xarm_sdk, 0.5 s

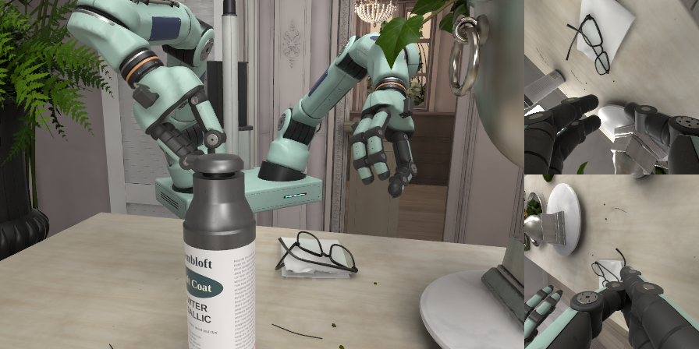R 750 -404 164, 43 48 -76, -51 -57 -64, 0, tips 0 21 173, 15 21 191, -15 23 191. L 823 -141 137, 48 -52 -71, 5 82 -57, 32, tips 0 28 176, 15 -26 178, -15 -26 179. Camera 1300 -670 294, -84 50 -22, 52 86 0
right.set_servo_cartesian([750.1, -403.7, 164.3, -139.9, -0.1, -42.1])
right.set_gripper_position(0)
right.move_thumb(0.0, 21.0, 173.5)
right.move_index(15.2, 21.2, 191.0)
right.move_middle(-15.2, 22.5, 191.1)
left.set_servo_cartesian([822.6, -140.7, 137.4, -141.5, 24.7, -164.9])
left.set_gripper_position(177)
left.move_thumb(0.0, 28.0, 176.3)
left.move_index(15.2, -26.4, 178.1)
left.move_middle(-15.2, -25.9, 178.5)

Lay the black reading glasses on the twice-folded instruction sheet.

right.set_servo_cartesian([750.3, -404.1, 164.0, -139.9, -0.1, -42.1])
right.move_thumb(0.0, 44.9, 152.5)
right.move_index(15.2, 14.9, 190.2)
right.move_middle(-15.2, 19.3, 190.6)
left.set_servo_cartesian([822.2, -135.8, 137.8, -141.8, 24.5, -164.8])
left.set_gripper_position(179)
left.move_thumb(0.0, 28.1, 176.2)
left.move_index(15.2, -26.1, 178.1)
left.move_middle(-15.2, -26.0, 178.5)
